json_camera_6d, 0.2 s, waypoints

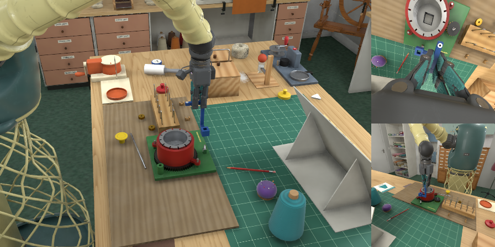R 45 -73 1297, -1 81 58, -21 -57 79, 9. Base. Camera 919, 0 -81 -58
{"arm": {"position": [0.045, -0.073, 1.297], "rotation": [-0.977, 0.112, -0.180, -0.212, -0.573, 0.791], "gripper": 0.009}, "base": [0.000, 0.000, 0.000]}

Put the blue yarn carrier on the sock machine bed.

{"arm": {"position": [0.044, -0.064, 1.303], "rotation": [-0.977, 0.115, -0.178, -0.212, -0.573, 0.792], "gripper": 0.000}, "base": [0.000, 0.000, 0.000]}
